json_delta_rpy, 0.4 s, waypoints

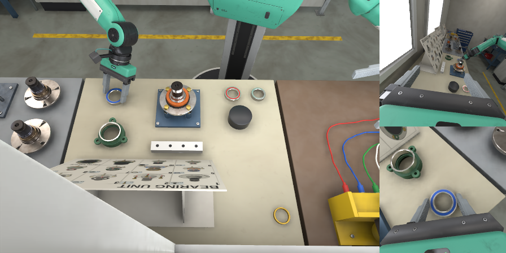R 521 -344 19, 54 -11 -83, -20 -98 -1, 66. L 502 319 306, 40 -89 -24, -91 -41 3, 110. Camera 891 64 717, -43 -15 -89, -34 94 0

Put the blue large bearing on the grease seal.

{"right": {"position": {"x": -15.0, "y": 104.9, "z": 103.2}, "rotation": {"roll": -0.2, "pitch": -0.2, "yaw": 5.5}, "grip": 0.51}, "left": {"position": {"x": -0.1, "y": 0.0, "z": 0.0}, "rotation": {"roll": 0.0, "pitch": -0.1, "yaw": 0.0}}}
